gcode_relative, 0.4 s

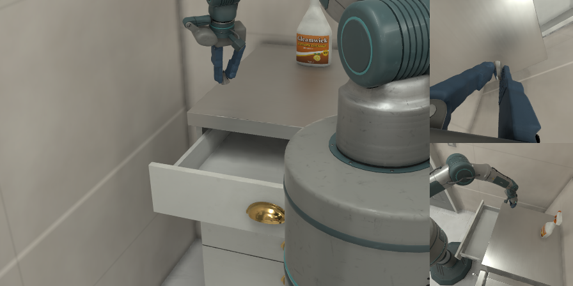R 785 -20 938, 21 -1 -98, 5 100 0, 16. Camera -699 552 1556, 84 -31 -46, -37 -93 -5

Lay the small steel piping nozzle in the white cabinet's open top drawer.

G91 G1 X-53.0 Y18.5 Z-1.8 A1.2 B1.1 C-5.2 S0.0
